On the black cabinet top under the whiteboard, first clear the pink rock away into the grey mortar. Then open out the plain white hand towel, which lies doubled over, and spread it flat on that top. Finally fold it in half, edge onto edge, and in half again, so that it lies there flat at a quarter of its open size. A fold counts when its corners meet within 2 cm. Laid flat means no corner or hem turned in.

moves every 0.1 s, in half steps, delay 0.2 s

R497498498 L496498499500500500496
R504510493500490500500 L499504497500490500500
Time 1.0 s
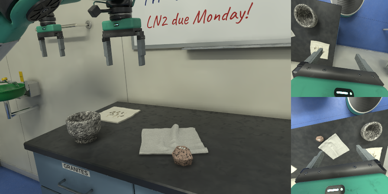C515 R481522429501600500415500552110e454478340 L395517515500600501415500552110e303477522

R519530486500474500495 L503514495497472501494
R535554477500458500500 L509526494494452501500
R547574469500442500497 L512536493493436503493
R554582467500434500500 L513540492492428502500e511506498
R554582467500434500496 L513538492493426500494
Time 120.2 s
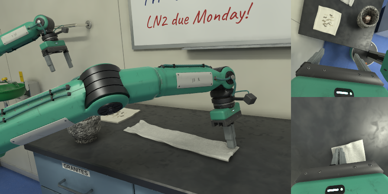C515 R560591421515598485431500427002e471529381 L399533525528595486455500411100e297514527

hold
hold
R501496503500500500514
R504496508
R510496514
R515490517
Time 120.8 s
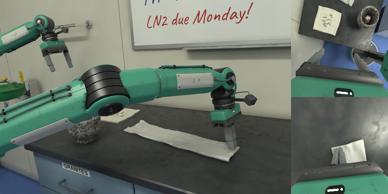C515 R560592421515598485431499427012e471530382 L399533525528595486455500411100e297514527

R508464517
R492436516499500497509
R465424527
R439432541497500498512
R421450553495500497500e477438484
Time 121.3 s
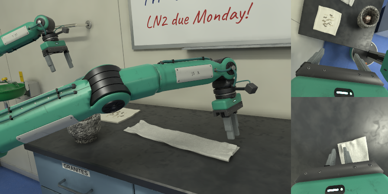C515 R562583426516598485431500427025e471531390 L399534525528595486455500411100e297514527

R412468559496498495511e476438486
R410476558498498496500
R412476559497500498512
R411476560495500497500
R411478560495498497511
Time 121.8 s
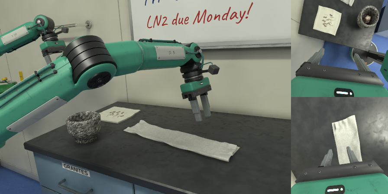C515 R542572440519597483432500427048e464514384 L399533525528595486455500411100e297514527

R409484559497498498500e490486515
R409492559498500496506e499500516
R412502559498500496500e502506523
R411506560495498497505e498506535
R411512560495498497500e501512542
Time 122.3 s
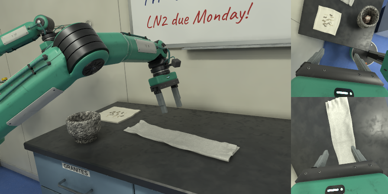C515 R515568458524595479432500426077e460507386 L399533525528595486455500411100e297514527

R411516560498500496506e497506547
R412522559498500496500e496508553
R412520559497498498505e495514557
R411522560497498498500e488508564
R416520557496500495503e484508566
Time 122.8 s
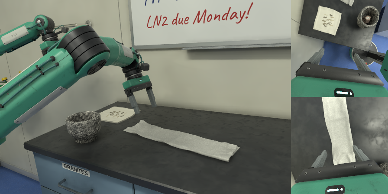C515 R494573473528593475433500426088e459508396 L399533525528595486455500411100e297514527

R428514546e496524553
R449510533498500499500e509538537
R475504515e509530523
R493500503
hold
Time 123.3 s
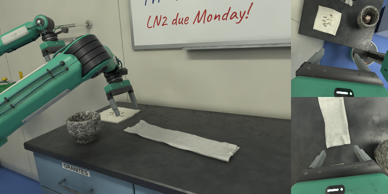C515 R473578487530591473434500425096e458512410 L399533525528595486455500411100e297514527

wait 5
R498498499
hold
hold
R508510491494500494479
R523522484491500489460
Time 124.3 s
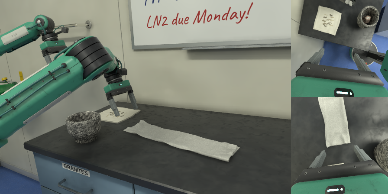C515 R473578488530591473434500425096e458514410 L399533525528595486455500411100e297514527

R531534480487498484460e507524514
R535538477485498483469e510532517
R524536482489500488500e507526514
R508530491
R501526496
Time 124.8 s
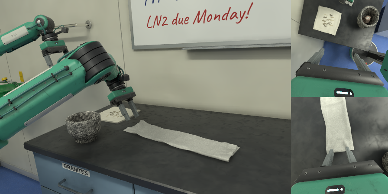C515 R480586484540585465434500425038e459518412 L399533525528595486455500411100e297514527

R499524497498500499500
R498514499
R497508501500500500500
R498508499502500501490
R498508499501500503490
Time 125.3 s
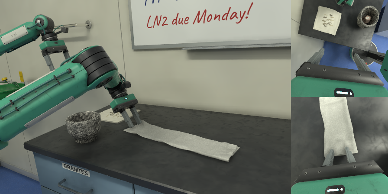C515 R481592483542582462434500425038e460520414 L399533525528595486455500411100e297514527

R498508499499500502490
R498508499499500502490
R498508499501500503490
R498508499502500501491
R498508496500500500493
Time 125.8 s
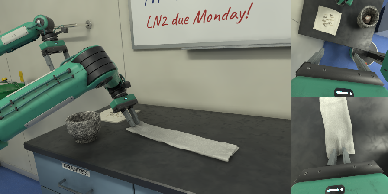C515 R481592483542582462433500425019e460520414 L399533525528595486455500411100e297514527

R498508496499500502495
hold
hold
hold
hold
R511490488502498504500
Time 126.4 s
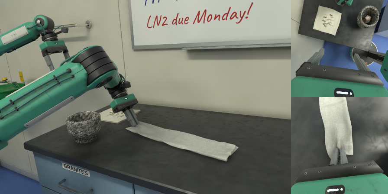C515 R481592483542582462433500425007e460520414 L399533525528595486455500411100e297514527

R523468477504498505500
R536442464506500506500
R541424458507500507500
R545416455509500508500
R546416457509502511500e510492446
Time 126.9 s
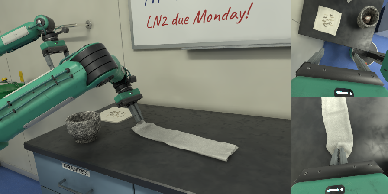C515 R487583477539585465434500425007e462518407 L399533525528595486455500411100e297514527

R545418458509500511500e509496451
R545422458511500512500
R547422455513500513500
R552426451513500513500e494482462
R556438449515500517500e495486468
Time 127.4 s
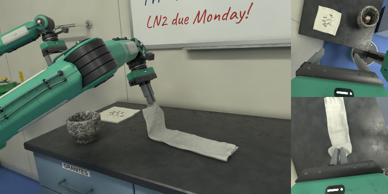C515 R499563467530591473434499425007e464515390 L399533525528595486455500411100e297514527

R560448444518500520500
R565466440520502521500
R567484437521502522500
R566514438518500520500
R561540442515500517500
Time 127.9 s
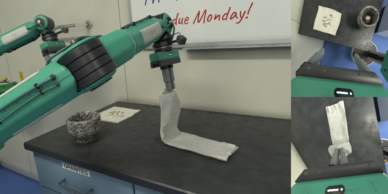C515 R519548450510599490434500425007e465514378 L399533525528595486455500411100e297514527

R555558448514500515500
R551566450513500513500e514536490
R547566452513500513500e513534499
R544564457513500513500
R535558466509500508500
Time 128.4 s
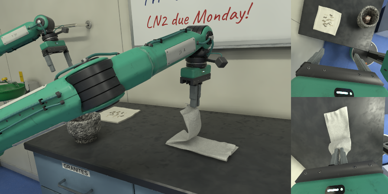C515 R535562435493600505434499425007e469524372 L399533525528595486455500411100e297514527

R528550473505500503500e507520512
R521544476503500502500e505516513
R518544476505502503500e510524514
R518544481
R514536483503500502500
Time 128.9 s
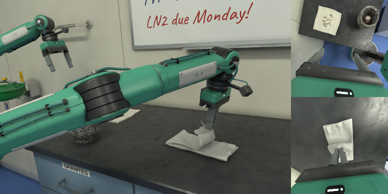C515 R545577427486598512434500425007e472531373 L399533525528595486455500411100e297514527

R505518489
R499502497500500500500
hold
R496496499
hold
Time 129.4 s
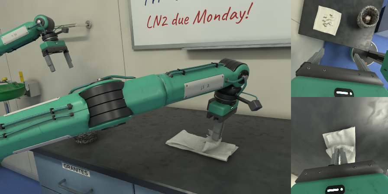C515 R548584424484598514434500425007e473536374 L399533525528595486455500411100e297514527

hold
R496496499
hold
R494496501
R494496501
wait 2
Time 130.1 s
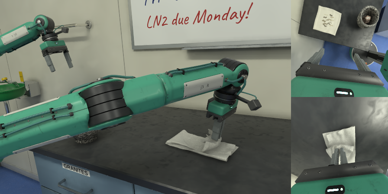C515 R548584424485598514434500425007e473536374 L399533525528595486455500411100e297514527

R494496498504500505500
R494494498509500508500
R496492499511500512500
R496494499513500516500
R491504499512500515500e503516555
R492502497508502510500e499502552
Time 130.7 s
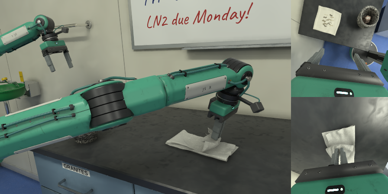C515 R548583424478596519434500425007e474538377 L399533525528595486455500411100e297514527

R497484501506502502525e499498545
R497484501e501502527
Re503508514
R494500498e504508508
R497492498498500499500e502508508
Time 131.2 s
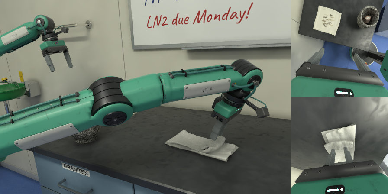C515 R548583425471592525434500425029e473538387 L399533525528595486455500411100e297514527

R503476492493500493500e499500512
R506462487486500485509e494480501
R507450486481498478500
R505448489478498475528
R499454494476500474500
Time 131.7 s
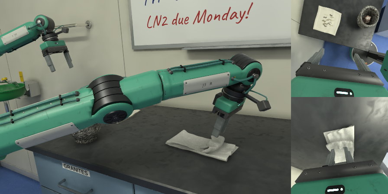C515 R550579423477595520434499425037e473535387 L399534525528595486455500411100e297514527

R494462501477500473527
R492464502477500473500
R492466502478500475514
R493474503483500482500
R496482502491500489500
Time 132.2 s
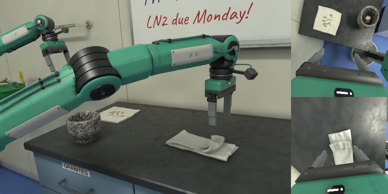C515 R550567422501600499434500425088e467518379 L399533525528595486455500411100e297514527

R496490499496500495500
hold
R497498498
hold
hold
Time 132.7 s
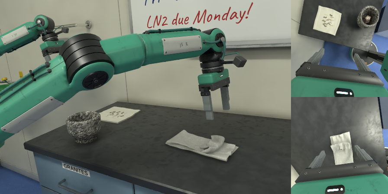C515 R550563423511599491434500425100e464513378 L399533525528595486455500411100e297514527

hold
hold
R497498498
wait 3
R488516511502500501481
R478538526502500504460
R468558541506500506460
R462570552507500507460
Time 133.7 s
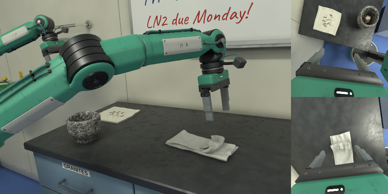C515 R549565424510599491434500425100e464513378 L399533525528595486455500411100e297514527

R465568544507500507468
R474560531e507516514
R485554514503500502500e507516512
R493546503
R510528485
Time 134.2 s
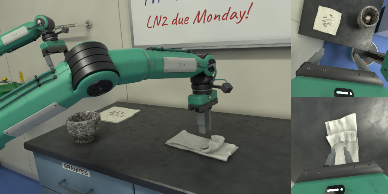C515 R542583435505600495434500425028e466517379 L399534525528595486455500411100e297514527

R523510472
R531500468
R532496466
R532494466
R530492467
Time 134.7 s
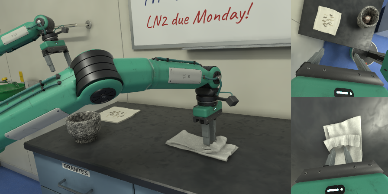C515 R545591432504600496434500425028e468522379 L399533525528595486455500411100e297514527

R530486467
R529478469
R518454476
R508428484498500499540
R488408497494500494540
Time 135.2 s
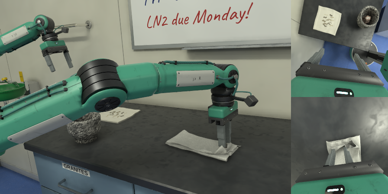C515 R555589423504600497434500425028e470527380 L399533525528595486455500411100e297514527

R473406508492500490540e477444502
R470420509492500490540
R476446508494500494500
R487474505497500498500
R494492501
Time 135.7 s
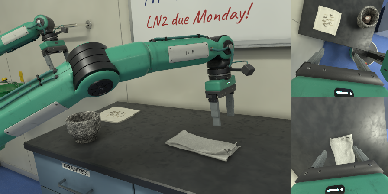C515 R553567421509599492434500425098e466516380 L399533525528595486455500411100e297514527

hold
hold
hold
hold
R495514487498500496482
R492532473494500494460
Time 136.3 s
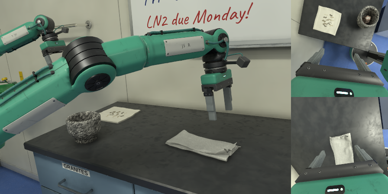C515 R552564422510599491434500425100e465514380 L399533525528595486455500411100e297514527

R489550456491500492460
R489560449491500489462
R489560456494500491500e498502457
R490548469494500494500
R492538483
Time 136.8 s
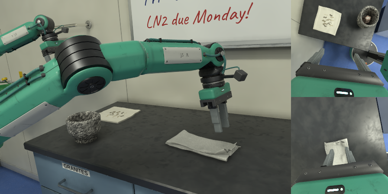C515 R550575413517597485434500425028e464514369 L399533525528595486455500411100e297514527

R496534492
R497530498
R497526498500500500486
R493514496
R490502493
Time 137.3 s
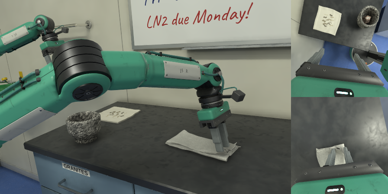C515 R549586409519597482434500425028e465515364 L399533525528595486455500411100e297514527

hold
hold
hold
R498496499500500500493
R498496499501500498493
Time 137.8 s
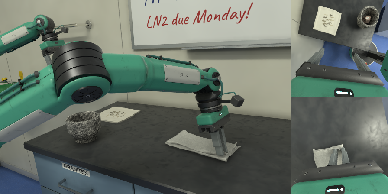C515 R548589408519597482434499425014e465516363 L399533525528595486455500411100e297514527

R496496499501500498494
R496496499500500500495
hold
hold
hold
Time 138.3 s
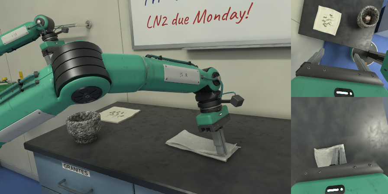C515 R548589408519597483434500425003e465516362 L399533525528595486455500411100e297514527

hold
R495482497
R493470496
R489472495
R487484491
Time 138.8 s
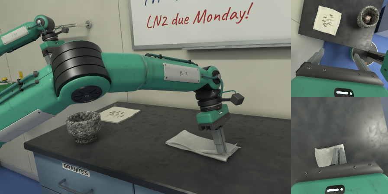C515 R548587408519597483434500425003e464516362 L399533525528595486455500411100e297514527

R491504492
R496520495e503504507
R498526496
R497520498
R497510498
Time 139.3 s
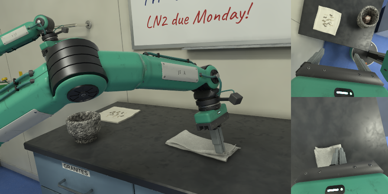C515 R547587407519597483434500425003e464515360 L399533525528595486455500411100e297514527

hold
hold
R493498496500500500513
R491498492
R487496484
R480494479
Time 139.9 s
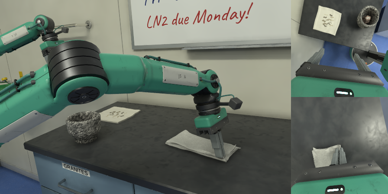C515 R546590406519597483434500425006e464516360 L399533525528595486455500411100e297514527

R482484480
R488468489500500500515
R504450512
R523442535502500501526
R545454559502500504500
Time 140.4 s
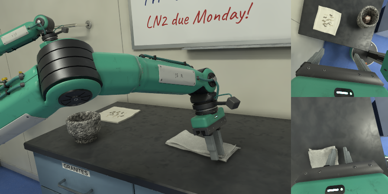C515 R543587402519597483434500425031e462514353 L399533525528595486455500411100e297514527

R556476571504500505519e528524623
R548492564
R534494547502500501500
R516494523503500499500
hold
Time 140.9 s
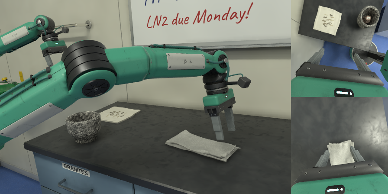C515 R555578417516598485434499425070e466517376 L399534525528595486455500411100e297514527

R497494498
hold
hold
hold
R506514494496500507471
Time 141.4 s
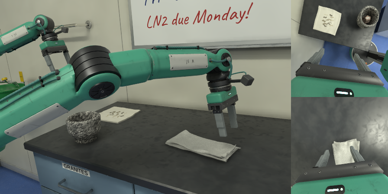C515 R557577420516598486434500425070e467519381 L399533525528595486455500411100e297514527

R515532488494500513460
R516540491491500513460
R510536492491500513478
R501530496
R495526497
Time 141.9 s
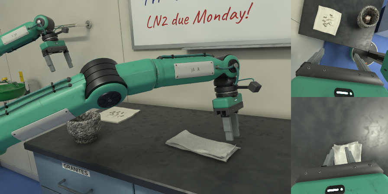C515 R560584419508598481434491425029e470529391 L399534525528595486455500411100e297514527

R493510496
R495500497498500499494
R494498498
R491498496500500500494
R490498493
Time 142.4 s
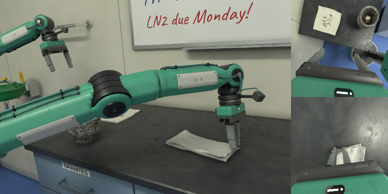C515 R561589418505598480434488425020e471535395 L399533524528595486455500411100e297514527

R491498492501500498487
R491496492510500490500
R490498493518500483500
R491496496515500488500
hold
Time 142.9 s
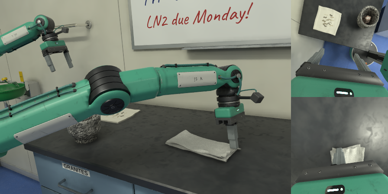C515 R560590417506598480434489425000e471530387 L399533525528595486455500411100e297514527

R497500501
hold
R497496498
hold
R496492499
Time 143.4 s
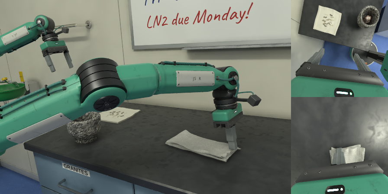C515 R559590417513598488434500425000e470526379 L399534525528595486455500411100e297514527

R496480499
R497468501500504500510
R496472499505524503509
R494484498509546508516
R496490499513558509500
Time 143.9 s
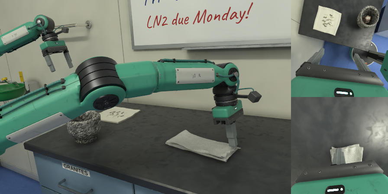C515 R559586417513598488433500426001e470525380 L399533525528595486455500411100e297514527

R494490501516562508516
R493488503517564507500
R494488501518564505509e503510507
R496490502518564502500
R498490503517564500509
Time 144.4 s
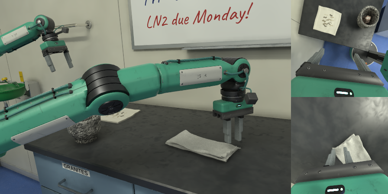C515 R559584417501600498404500471027e471530384 L399533525528595486455500411100e297514527

R499490502518564498500
R500490500518560495505
R499490502513550495500
R499492502509536497500
R499494502506518499500
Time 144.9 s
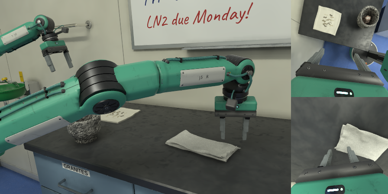C515 R560582418505599515405500531050e470526375 L399533525528595486455500411100e297514527

hold
hold
hold
hold
hold
R499512497501500498478
